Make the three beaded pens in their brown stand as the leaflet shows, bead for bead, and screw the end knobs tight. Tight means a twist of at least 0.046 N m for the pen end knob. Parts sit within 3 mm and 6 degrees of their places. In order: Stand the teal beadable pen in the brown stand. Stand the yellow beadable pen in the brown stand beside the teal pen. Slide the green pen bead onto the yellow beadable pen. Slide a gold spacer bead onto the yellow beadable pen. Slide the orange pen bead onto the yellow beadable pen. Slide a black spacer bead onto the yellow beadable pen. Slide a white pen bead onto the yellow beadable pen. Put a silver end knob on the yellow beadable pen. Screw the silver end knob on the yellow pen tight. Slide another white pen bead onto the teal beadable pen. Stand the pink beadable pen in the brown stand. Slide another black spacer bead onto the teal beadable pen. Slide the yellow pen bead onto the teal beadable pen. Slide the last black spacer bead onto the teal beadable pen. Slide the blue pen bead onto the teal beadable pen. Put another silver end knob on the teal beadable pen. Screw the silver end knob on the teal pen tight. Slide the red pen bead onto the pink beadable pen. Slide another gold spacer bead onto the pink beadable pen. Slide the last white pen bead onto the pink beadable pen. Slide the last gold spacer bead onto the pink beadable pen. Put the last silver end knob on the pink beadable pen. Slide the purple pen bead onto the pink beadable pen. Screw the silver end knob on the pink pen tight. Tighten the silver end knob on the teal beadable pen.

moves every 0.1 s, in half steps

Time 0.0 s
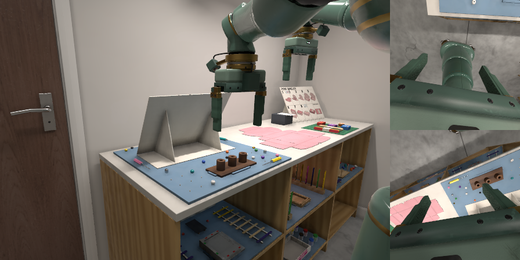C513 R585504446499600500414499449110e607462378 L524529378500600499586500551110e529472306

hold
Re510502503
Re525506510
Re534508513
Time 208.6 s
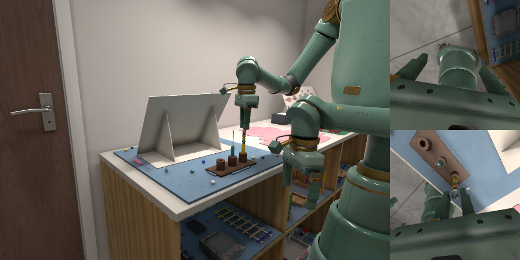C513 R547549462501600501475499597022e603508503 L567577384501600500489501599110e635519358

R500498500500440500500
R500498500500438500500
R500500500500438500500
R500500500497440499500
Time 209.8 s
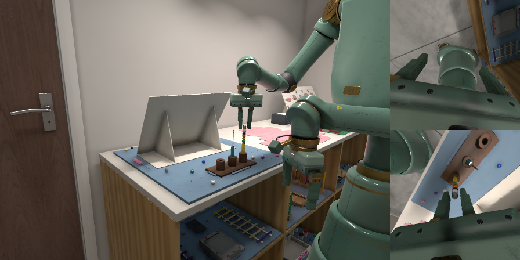C513 R545549461499600501400500492022e601506506 L567577384501600500489501599110e635519358

R502500499500438500500
R502500499500438500500
R500500500500440500500
R500500500500438500500
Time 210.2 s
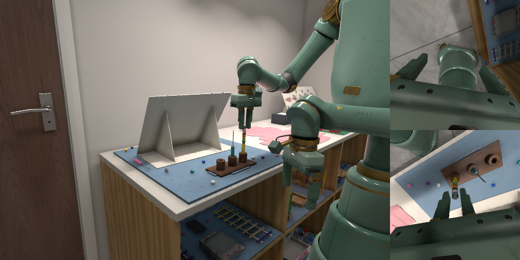C513 R545549460499600501414499449022e601506506 L567577384501600500489501599110e635519358

R500498500500438500500
R500498500500450500500
R500500500500474500500
hold
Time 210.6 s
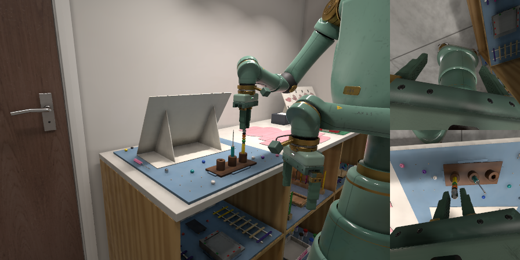C513 R545549459498600500437499422022e601506506 L567577384501600500489501599110e635519358

hold
hold
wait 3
R502498499500500500497
R502498499500500500497
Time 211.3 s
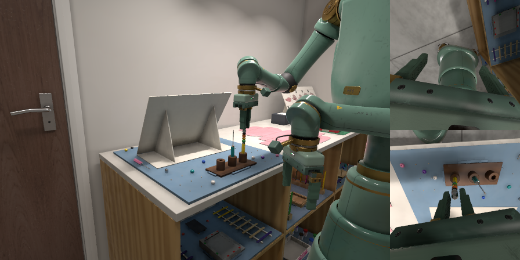C513 R545549459499600500437499422019e601506506 L567577384501600500489501599110e635519358

R500500500500500500497
R500500500500500500497
R500500500500500500497
R501498502500500500497
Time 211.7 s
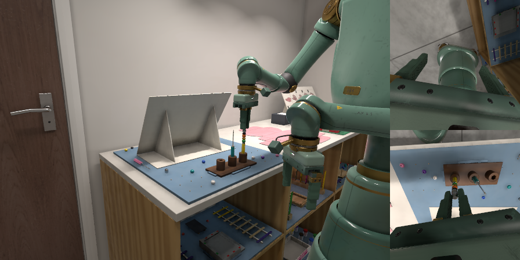C513 R545549459499600500437499422013e601506506 L567577384501600500489501599110e635519358

R501498502500500500497
R502500499500500500497
hold
R500500500500500500497
R500498500500500500497
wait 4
R500500500500500500497
hold
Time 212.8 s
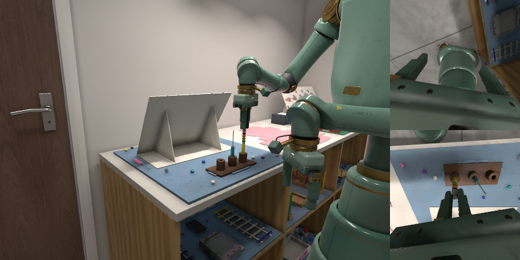C513 R545549459499600500437499422013e601506506 L567577384501600500489501599110e635519358

hold
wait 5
R502498499500516500500
R502498499500546500500
R500500500500570500500
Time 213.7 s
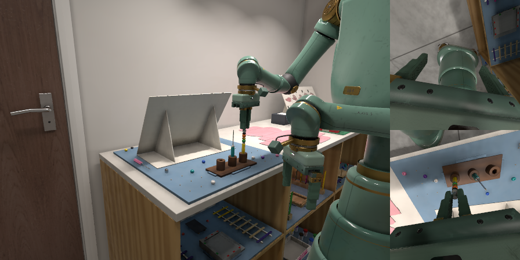C513 R545549460499600500422499438013e602507505 L567577384501600500489501599110e635519358

R500500500500580500500
R502500499500580500500
R502500499500580500500
R500500500502580499500
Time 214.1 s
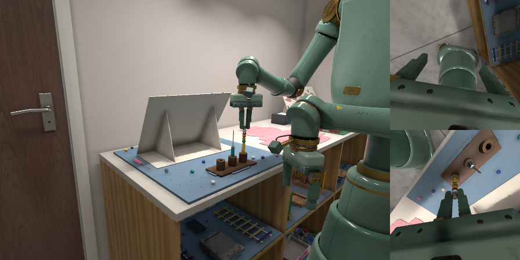C513 R545549460500600501400500493013e605511498 L567577384501600500489501599110e635519358

R500500500502580499500
R500500500500580500500
R502500499500578500500
R502500499502578499500
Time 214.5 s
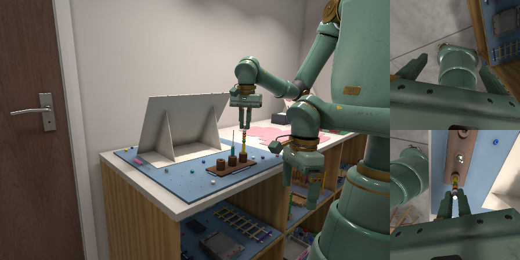C513 R546549461501600501414500551013e608514492 L567577384501600500489501599110e635519358

R500498500502578499500
R500498500500578500500
R502500499501578502500
R502500499503580501500
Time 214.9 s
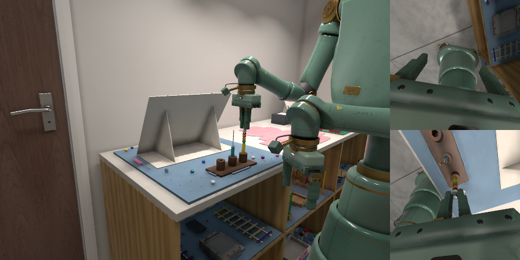C513 R547549462501600501457500590013e611516483 L567577384501600500489501599110e635519358

R500500500502580499500
R500500500500580500500
R500500500500580500500
R502498499500578500500
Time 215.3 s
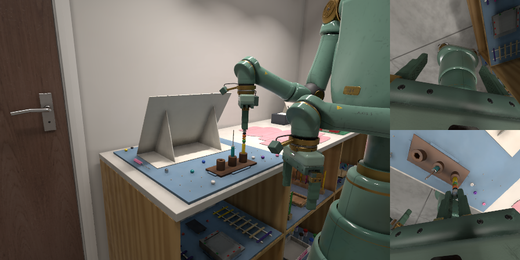C513 R548549461502600500516500599013e614517473 L567577384501600500489501599110e635519358

R500500500500500500500
hold
hold
hold
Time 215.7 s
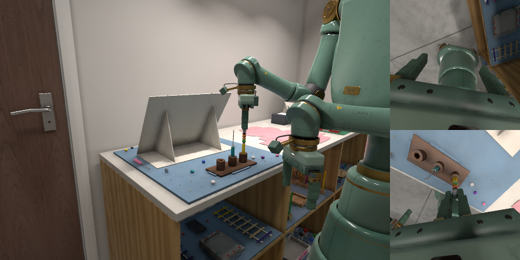C513 R548549462502600500509500600012e614517473 L567577384501600500489501599110e635519358

hold
R500500500500500500509
hold
hold
